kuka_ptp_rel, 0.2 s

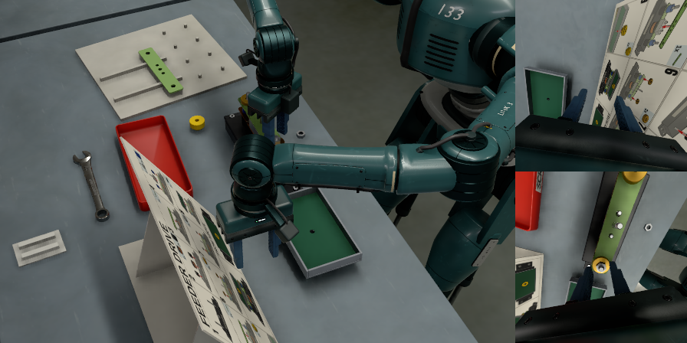R joints 111 23 -114 107 -75 70 142, 403 -59 121, -1 0 -100, -90 -43 1, 30. L joints 97 31 -97 65 -82 89 -61, 584 222 151, 0 -1 -100, 100 -8 0, 50. Torso joints 406. Base. Camera 933 973 1128, -31 -65 -69, -90 44 -2

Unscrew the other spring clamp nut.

R: PTP_REL {A1 -0.77, A2 -0.21, A3 -0.58, A4 -0.03, A5 -0.88, A6 -0.77, A7 0.29}
L: PTP_REL {A1 0.06, A2 -0.05, A3 0.02, A4 -0.08, A5 0.03, A6 0.09, A7 -0.03}
SET_torso({t1 -0.8})
